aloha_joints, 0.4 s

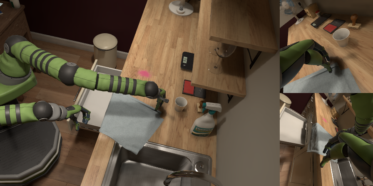R joints -14 76 55 70 -52 39 -45, 577 344 1028, 24 18 -95, -29 95 11, 33, tips 15 17 147, 23 64 144, 6 65 144. L joints 11 72 -85 48 33 63 71, 635 775 954, 9 -2 -100, 47 -88 6, 24, tips 15 -22 147, 23 -60 144, 6 -61 143. Torso joints 524. Camera 1200 160 2098, -48 40 -79, 54 84 10
[0.188, 1.263, -1.477, 0.830, 0.570, 1.091, 1.238, 0.20, 0.015, -0.022, 0.147, 0.023, -0.060, 0.144, 0.006, -0.061, 0.143, -0.239, 1.325, 0.960, 1.229, -0.914, 0.684, -0.790, 0.28, 0.015, 0.017, 0.147, 0.023, 0.064, 0.144, 0.006, 0.065, 0.144, 0.524]

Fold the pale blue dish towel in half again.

[0.233, 1.295, -1.479, 0.766, 0.592, 1.115, 1.260, 0.20, 0.015, -0.021, 0.147, 0.023, -0.060, 0.144, 0.006, -0.061, 0.143, -0.240, 1.325, 0.960, 1.228, -0.914, 0.685, -0.790, 0.28, 0.015, 0.017, 0.147, 0.023, 0.065, 0.144, 0.006, 0.065, 0.144, 0.524]
